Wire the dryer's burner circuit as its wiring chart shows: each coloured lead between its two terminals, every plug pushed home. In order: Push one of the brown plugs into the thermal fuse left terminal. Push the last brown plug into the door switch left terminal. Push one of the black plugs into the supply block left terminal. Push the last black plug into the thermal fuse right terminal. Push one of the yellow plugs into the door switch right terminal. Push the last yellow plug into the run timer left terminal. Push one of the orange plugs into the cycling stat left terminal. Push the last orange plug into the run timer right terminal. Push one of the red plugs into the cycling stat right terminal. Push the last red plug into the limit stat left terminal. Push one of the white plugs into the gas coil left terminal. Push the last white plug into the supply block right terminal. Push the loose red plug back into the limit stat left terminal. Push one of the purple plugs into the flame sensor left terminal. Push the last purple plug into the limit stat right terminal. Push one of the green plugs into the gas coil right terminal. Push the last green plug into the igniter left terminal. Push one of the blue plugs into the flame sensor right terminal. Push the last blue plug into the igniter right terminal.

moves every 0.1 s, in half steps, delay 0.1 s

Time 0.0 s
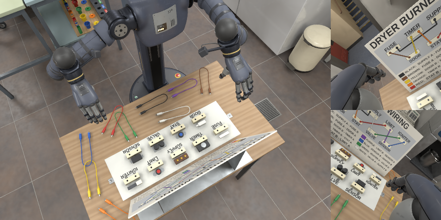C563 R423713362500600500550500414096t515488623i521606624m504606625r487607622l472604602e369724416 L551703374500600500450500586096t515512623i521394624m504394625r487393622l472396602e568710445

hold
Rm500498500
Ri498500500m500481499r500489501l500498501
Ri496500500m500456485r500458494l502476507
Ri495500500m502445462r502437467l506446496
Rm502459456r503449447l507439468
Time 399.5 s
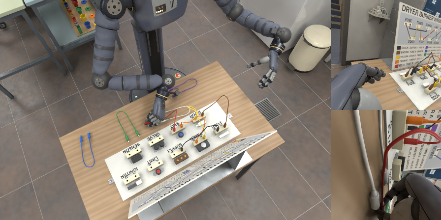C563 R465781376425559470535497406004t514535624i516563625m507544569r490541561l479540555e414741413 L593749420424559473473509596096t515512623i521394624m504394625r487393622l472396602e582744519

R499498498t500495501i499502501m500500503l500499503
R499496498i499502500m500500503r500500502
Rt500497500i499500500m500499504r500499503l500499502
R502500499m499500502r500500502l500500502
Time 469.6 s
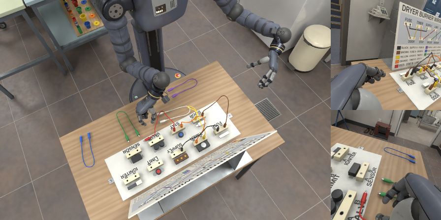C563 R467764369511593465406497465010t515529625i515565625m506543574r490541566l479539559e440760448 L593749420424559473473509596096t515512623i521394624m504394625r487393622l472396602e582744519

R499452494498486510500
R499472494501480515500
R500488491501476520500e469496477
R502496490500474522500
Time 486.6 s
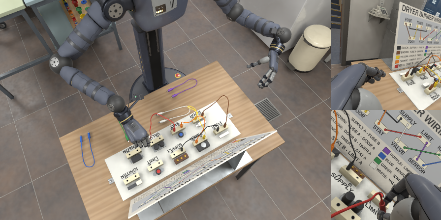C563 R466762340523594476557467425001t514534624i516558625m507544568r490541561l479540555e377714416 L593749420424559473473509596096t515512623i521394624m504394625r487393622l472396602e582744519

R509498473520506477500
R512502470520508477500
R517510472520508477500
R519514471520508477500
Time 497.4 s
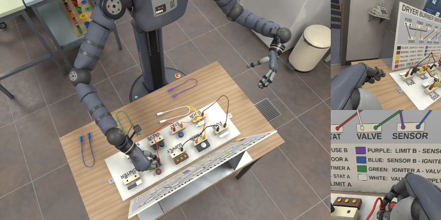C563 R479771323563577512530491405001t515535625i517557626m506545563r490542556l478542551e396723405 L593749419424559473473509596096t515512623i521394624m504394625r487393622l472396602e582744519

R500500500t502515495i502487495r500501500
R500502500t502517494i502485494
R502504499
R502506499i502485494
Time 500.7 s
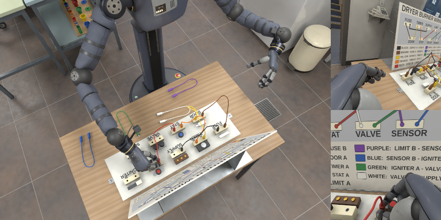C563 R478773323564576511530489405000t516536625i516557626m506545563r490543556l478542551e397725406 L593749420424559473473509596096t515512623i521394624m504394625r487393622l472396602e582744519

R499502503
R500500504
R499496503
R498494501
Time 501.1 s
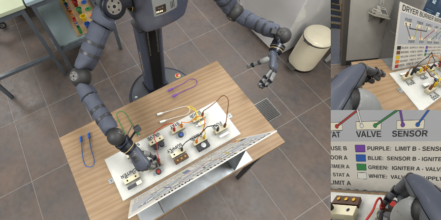C563 R478772324563577512530490405000t515536624i516557626m506545563r490543556l478542551e396724406 L593749419424559473473509596096t515512623i521394624m504394625r487393622l472396602e582744519

R498494501
hold
hold
hold
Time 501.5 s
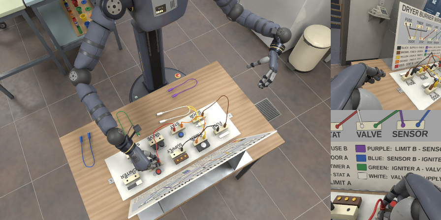C563 R478772324563577512530490405000t514536625i516557626m506545563r490543556l478542551e396724406 L593749419424559473473509596096t515512623i521394624m504394625r487393622l472396602e582744519

hold
R496496500
R496494500
Rt501516494
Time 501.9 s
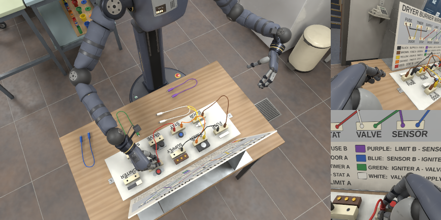C563 R478772324563577512530490405000t513536624i516557626m506545563r490543556l478542551e396724406 L594749419424559473473509596096t515512623i521394624m504394625r487393622l472396602e582744519

hold
hold
R497496499
R499498498
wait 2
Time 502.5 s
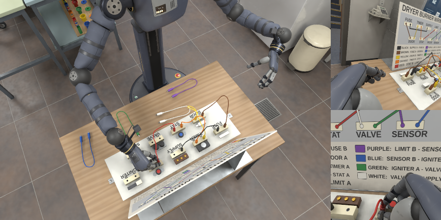C563 R478772323563577512530490405000t514535624i516557626m506545563r490543556l478542551e396724406 L594749420424559473473509596096t515512623i521394624m504394625r487393622l472396602e582744519

Rt501512496i502488495
Rt501504499i501496499
Rt500499500i500501500
Rt500498500i500502500
Rt500497500i500503500
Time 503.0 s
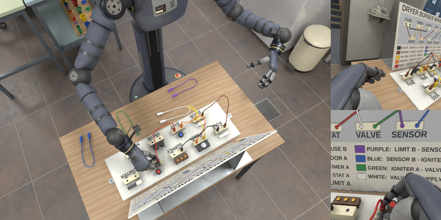C563 R478772323563577512530490405003t514533625i516558626m506545563r490543556l478542551e396724406 L593749420424559473473509596096t515512623i521394624m504394625r487393622l472396602e582744519

Rt500497500i499504500
Rt501495500i499507500m500500502r500498503l501498502
Rt501497500i499505500m500499507r500497504l501497503
Rm500499505r500498506l500498505
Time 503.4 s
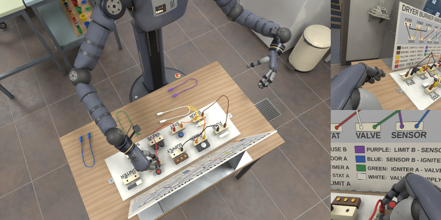C563 R478772323563577512530490405011t514529625i515564626m506544566r490541559l479540553e396724406 L593749419424559473473509596096t515512623i521394624m504394625r487393622l472396602e582744519

hold
Rm500499504r500500503
Rr500500502l500500502
Rr500500502
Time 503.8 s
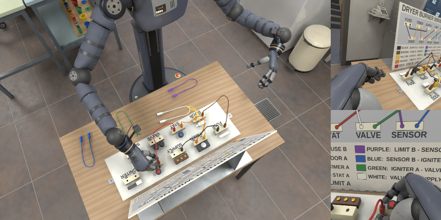C563 R478772323563577512530490405010t515528625i515565626m506542571r490540563l478539557e396724406 L593749420424559473473509596096t515512623i521394624m504394625r487393622l472396602e582744519

Rm500500502r500500502
Rm500501502r500500502l501500502
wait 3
R503502501
hold
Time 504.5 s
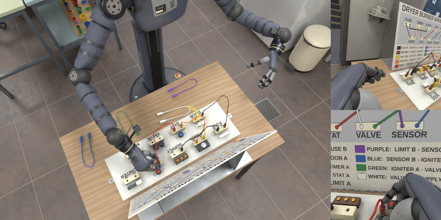C563 R478772323563577512530490405011t515528625i515565626m507543574r490540566l479539559e396724406 L593749420424559473473509596096t515512623i521394624m504394625r487393622l472396602e582744519

hold
hold
R493496499
R488492497
R481486498
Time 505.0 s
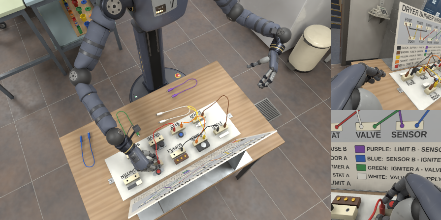C563 R477771323563577512530490405011t515528625i515565626m506543574r490540566l479539559e396724406 L593749420424559473473509596096t515512623i521394624m504394625r487393622l472396602e582744519

R476482496
R472478498498500501500
R473472504496498506500
R472454516493496514500
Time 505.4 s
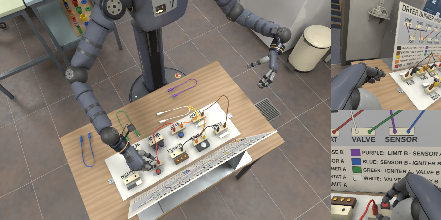C563 R472767323562578511530489405011t515528625i515565626m507543574r490540566l479539559e391720406 L593749419424559473473509596096t515512623i521394624m504394625r487393622l472396602e582744519

R474440528488496521500e444432503
R477442535485496525500
R482456537486494527500
R492474539485494529500
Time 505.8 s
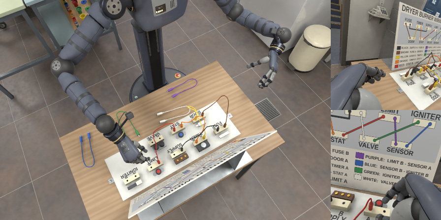C563 R466756330547588505536486408011t515528625i515565626m506543574r490540566l479539559e380707408 L593749420424559473473509596096t515512623i521394624m504394625r487393622l472396602e582744519

R500486542485494529500
R504492545485494529500
R502494546483494530500
R502494546483494530500
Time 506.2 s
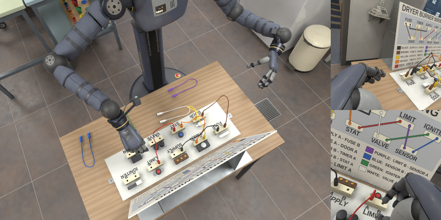C563 R465754340523597494544484412011t515528625i515565626m506543574r490540566l479539559e377703409 L593749420424559473473509596096t515512623i521394624m504394625r487393622l472396602e582744519

R501492544483494530500
R501492544486494531500
R502494546486494531500
R505492547483494530500
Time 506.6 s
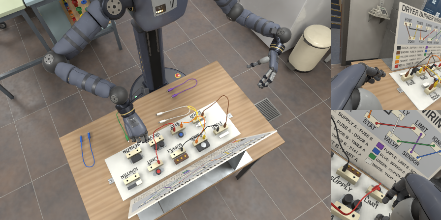C563 R465753348504599484550484415011t515528625i515565626m507543574r490540566l479539559e377703409 L593749420424559473473509596096t515512623i521394624m504394625r487393622l472396602e582744519

R507494548483494530500
R515506546485494529500
R525516543485494529500
R530522543484494532500
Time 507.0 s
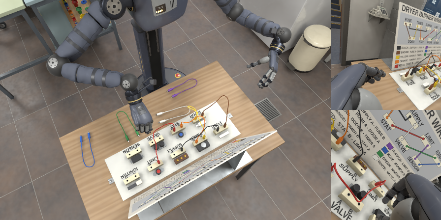C563 R467753357484595472557486419011t515528625i515565626m507543574r490540566l479539559e381709408 L593749420424559473473509596096t515512623i521394624m504394625r487393622l472396602e582744519

R531522545484494532500
R528522544483494530500
R525524543483494530500
R525524543483494530500
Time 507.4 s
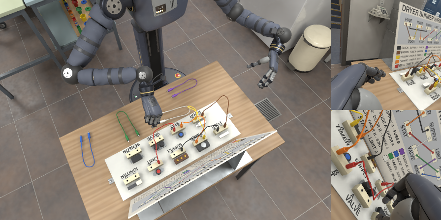C563 R473758367463583459564490424011t515528625i515565626m507543574r490540566l479539559e393721406 L593749420424559473473509596096t515512623i521394624m504394625r487393622l472396602e582744519

R527526543485494529500e559542494
R530530539485494529500
R532538535486496527500
R535552532489496523500
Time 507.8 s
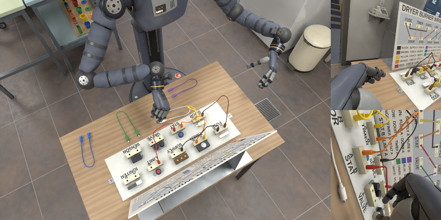C563 R479765375449569449568496427011t515528625i515565626m507543574r490540566l479539559e405730406 L593749420424559473473509596096t515512623i521394624m504394625r487393622l472396602e582744519

R535562527490496520500
R528556517493498514500
R519542511495498507500
R509528505
